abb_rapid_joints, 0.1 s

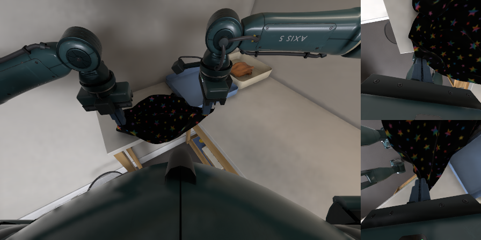R joints 103 31 -96 112 -79 87 -13, 388 -78 944, 1 0 -100, 100 7 1, 2. L joints 78 50 -69 125 90 -104 82, 361 181 924, 0 0 -100, 15 -99 0, 2. Torso joints 327. Base. Head 0 52. Camera 105 0 1248, 62 0 -78, 0 -100 0
T_ROB_R: MoveAbsJ [103.5,30.8,-95.7,112.4,-79.1,86.7,-13.1], vmax, fine, tool0;
T_ROB_R: g_MoveTo 2.1;
T_ROB_L: MoveAbsJ [77.5,50.1,-69.5,125.4,89.6,-103.6,82.5], vmax, fine, tool0;
T_ROB_L: g_MoveTo 2.2;
Set_torso [326.9];
Set_base [0.0,0.0,0.0];
Set_head [0.0,51.5];

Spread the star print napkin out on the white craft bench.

T_ROB_R: MoveAbsJ [104.0,34.4,-95.6,117.6,-78.5,86.8,-9.5], vmax, fine, tool0;
T_ROB_R: g_MoveTo 3.5;
T_ROB_L: MoveAbsJ [79.6,49.9,-70.6,127.4,91.5,-103.3,81.3], vmax, fine, tool0;
T_ROB_L: g_MoveTo 4.4;
Set_torso [329.8];
Set_head [0.2,51.4];
